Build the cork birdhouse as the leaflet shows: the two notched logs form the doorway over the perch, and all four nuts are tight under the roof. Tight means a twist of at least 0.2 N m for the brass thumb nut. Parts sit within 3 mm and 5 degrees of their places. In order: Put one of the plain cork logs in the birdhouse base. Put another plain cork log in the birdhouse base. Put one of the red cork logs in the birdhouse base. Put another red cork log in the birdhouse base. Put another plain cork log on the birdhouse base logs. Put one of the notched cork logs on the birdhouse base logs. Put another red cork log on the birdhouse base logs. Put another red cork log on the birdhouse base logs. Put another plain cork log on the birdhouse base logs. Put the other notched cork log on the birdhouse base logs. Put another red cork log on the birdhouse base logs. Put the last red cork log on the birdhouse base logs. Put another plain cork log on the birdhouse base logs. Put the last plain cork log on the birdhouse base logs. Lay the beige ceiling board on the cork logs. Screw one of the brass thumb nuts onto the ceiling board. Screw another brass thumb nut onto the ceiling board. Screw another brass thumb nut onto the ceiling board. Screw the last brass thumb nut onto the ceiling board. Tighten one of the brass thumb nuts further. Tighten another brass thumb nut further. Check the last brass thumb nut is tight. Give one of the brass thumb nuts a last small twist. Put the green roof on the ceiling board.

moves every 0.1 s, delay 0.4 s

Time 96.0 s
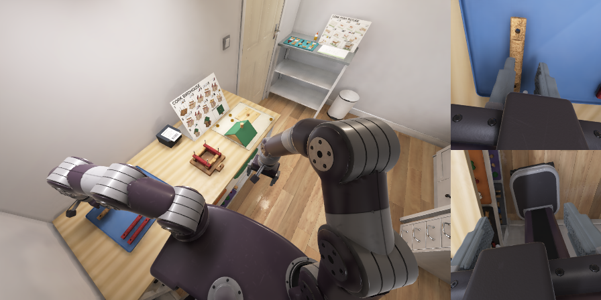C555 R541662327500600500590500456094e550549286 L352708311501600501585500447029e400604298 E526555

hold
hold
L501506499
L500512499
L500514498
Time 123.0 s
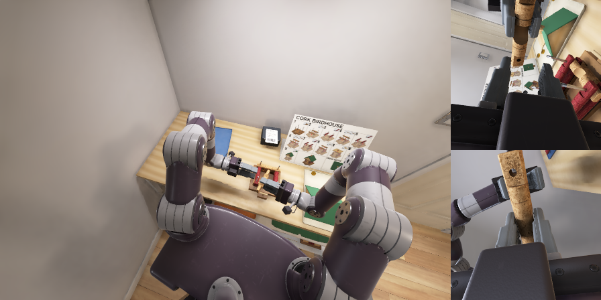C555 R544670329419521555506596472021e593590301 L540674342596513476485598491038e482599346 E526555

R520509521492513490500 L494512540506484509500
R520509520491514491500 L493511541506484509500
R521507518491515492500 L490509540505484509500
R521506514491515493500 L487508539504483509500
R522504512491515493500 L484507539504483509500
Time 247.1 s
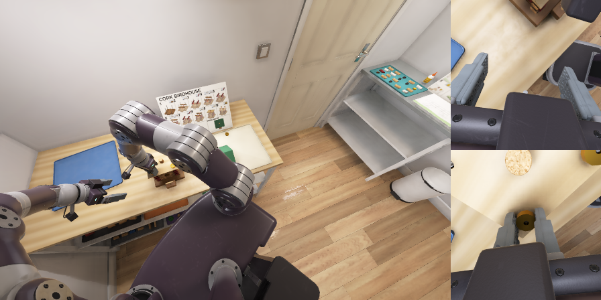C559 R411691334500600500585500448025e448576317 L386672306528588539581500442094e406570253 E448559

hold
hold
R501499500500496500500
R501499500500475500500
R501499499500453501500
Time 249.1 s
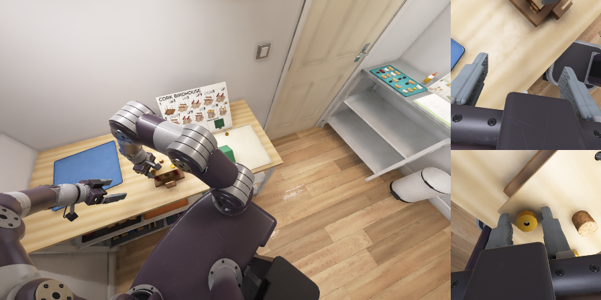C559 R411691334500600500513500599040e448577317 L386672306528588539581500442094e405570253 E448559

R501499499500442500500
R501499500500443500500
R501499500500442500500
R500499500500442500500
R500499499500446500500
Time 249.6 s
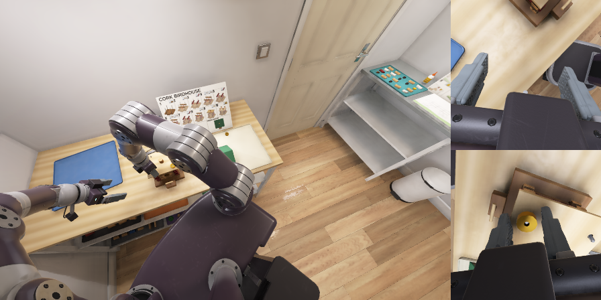C558 R411691334500600500410500544040e448577317 L386672306528588539581500442094e405570253 E448559

R501499499500467501500
R501499500500489501500
R501499500500499500500
hold
R501499499500501500481
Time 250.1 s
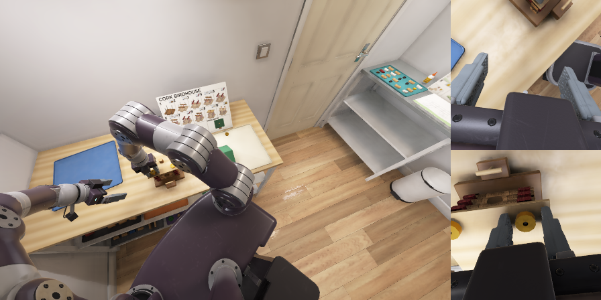C559 R411691334500600500412500452040e448577317 L386672306528588539581500442094e406570253 E448559

hold
hold
R500499499500500500493
R500499499500504500500
R500499499500525500500
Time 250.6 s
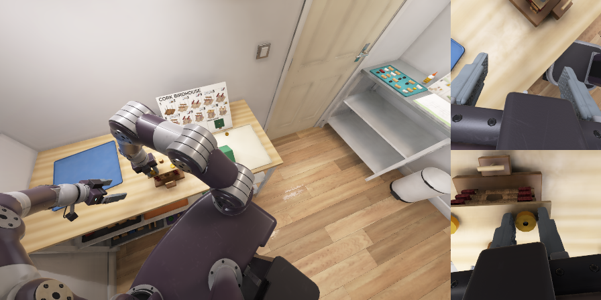C559 R411691334500600500412500452025e448577317 L386672306528588539581500442094e405570253 E448559

R500499500500547500504
R500499500500556500500
R501499500500558500500
R501499499501558500500
R501500499501558500500
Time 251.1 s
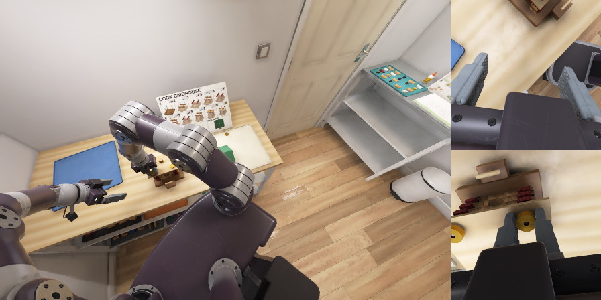C559 R411691334500600500401500487025e447577317 L386672306528588539581500442094e405570253 E448559

R501499499500558500500
R501499500499559500500
R501499500500558500500
R501499500500558500500
R501499499500558501500
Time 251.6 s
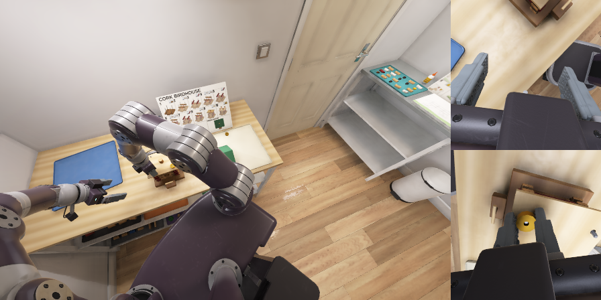C559 R411691334500600501445500584025e448577316 L386672306528588539581500442094e405570253 E448559

R501500499500558501500
R501500499500559500500
R501500499500558500500
R501500499500558500500
R501501499500558500500
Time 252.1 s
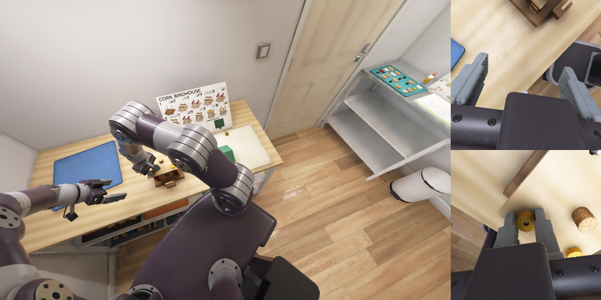C559 R411691334500600500552500586025e448577317 L386672306528588539581500442094e405570253 E448559

R501501499500558500500
R501501499500557500500
R501501499500558500500
R501501499500558500500
R501500500500558500500
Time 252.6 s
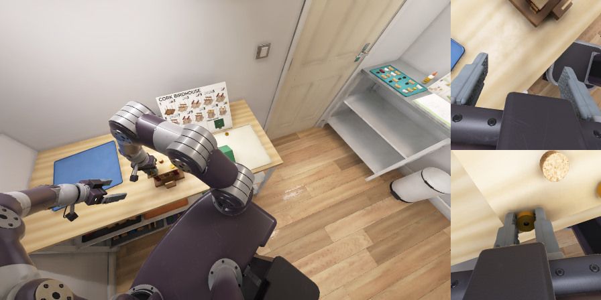C558 R411691334500600500600500490025e447577317 L386672306528588539581500442094e405570253 E448559

R501500500500554500515
R501500500500533500500
R501500500500511500500
hold
R501499499500495500500
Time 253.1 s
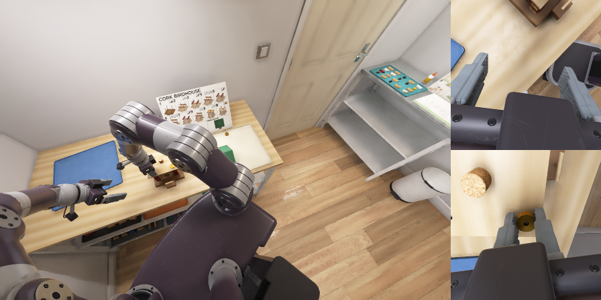C558 R411691334500600500537500407038e448577317 L386672306528588539581500442094e405570253 E448559

R501498499500474501500
R500499499500453501500
R501499499500444500500
R501499499500443500500
R501499500500442500500
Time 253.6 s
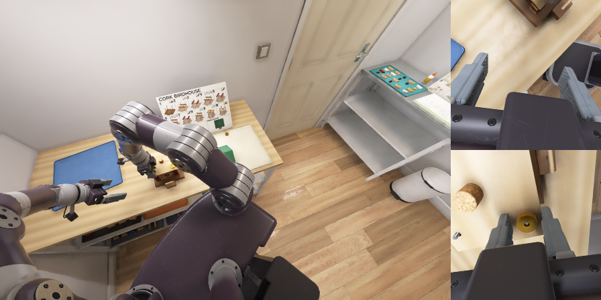C559 R411691334500600499544500410040e448577317 L386672306528588539581500442094e405570253 E448559

R501499500500442500500
R501499500500442500500
R501499499500442500500
R501499499500442500500
R501499499500442500500
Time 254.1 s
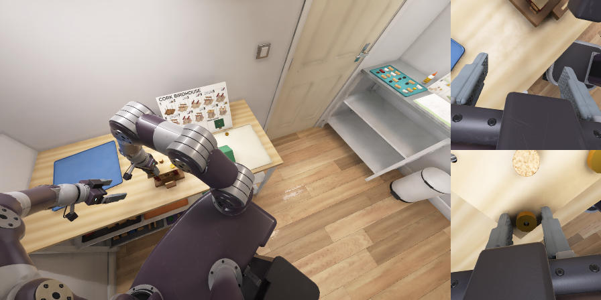C559 R411691334500600500600500499040e448577317 L386672306528588539581500442094e405570253 E448559

R501498500500442500500
R501498500500443500500
R501499500500443500500
R501500499500442500500
R501499499500442500500
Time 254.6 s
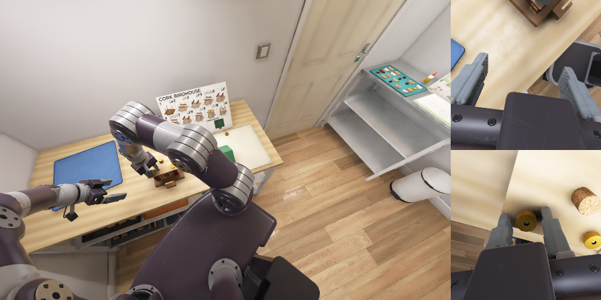C558 R411691334500600500544500590040e448577317 L386672306528588539581500442094e405570253 E448559

R501499499500442500500
R501499500500442500500
R501500500500443500500
R502500500500442501500
R502499499500442501500
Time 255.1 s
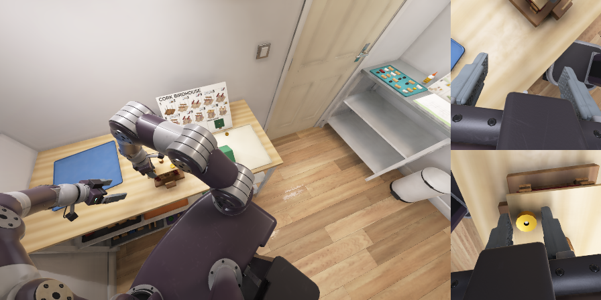C559 R411691334500600500438500579040e448577317 L386672306528588539581500442094e405570253 E448559

R502499499500442500500
R502499499500446500500
R501499500500468500500
R501499500500489500500
hold
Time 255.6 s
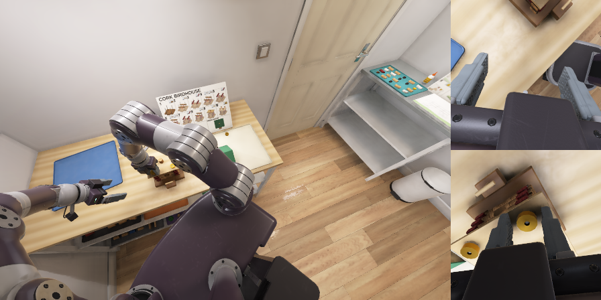C559 R411691334500600500401500489040e448577317 L386672306528588539581500442094e405570253 E448559

hold
R501499499500501501481
hold
R500499499
R501499499500500500493
R501499499501504500500
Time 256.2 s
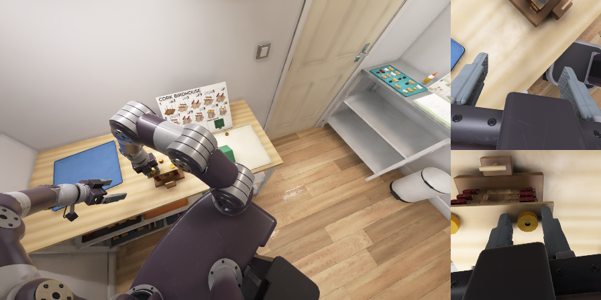C559 R411691334500600500413500451040e448577317 L386672306528588539581500442094e405570253 E448559

R501499499501525500500
R501499499500547500500
R501499499499556500500
R501499499499558500500
R501499499500558500500
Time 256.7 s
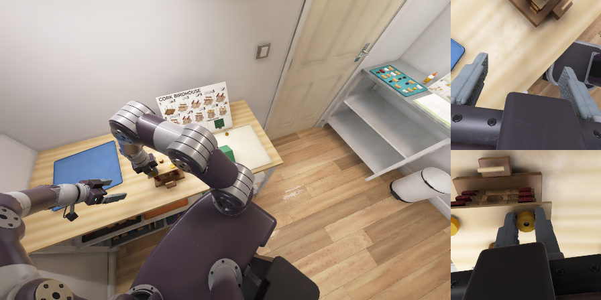C559 R411691333500600500409500459025e448576316 L386672306528588539581500442094e405570253 E448559

R501499499500558500500
R502498499500557500500
R502498499500558500500
R502499500500558500500
R502499500500558500500
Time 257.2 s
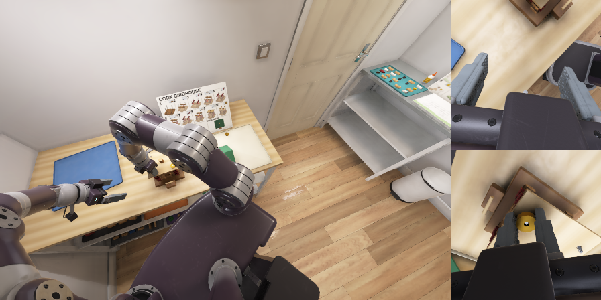C559 R411691333500600500421500561025e448577316 L386672306528588539581500442094e406570253 E448559

R502499499500558500500
R502499499500558500500
R502499499500557500500
R502499499500558500500
R501499498500558500500
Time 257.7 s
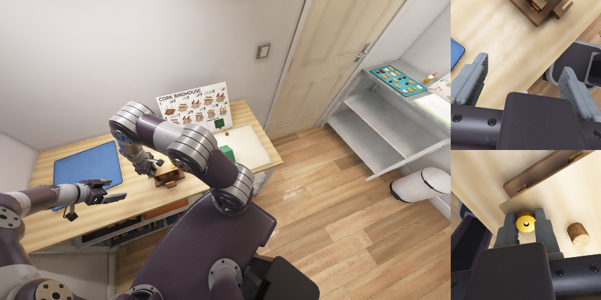C559 R411691333500600500521500598025e448577316 L386672306528588539581500442094e406570253 E448559

R501500498500558500500
R501500498500558500500
R501500498500558500500
R500500498500558500500
R500500498500558500500
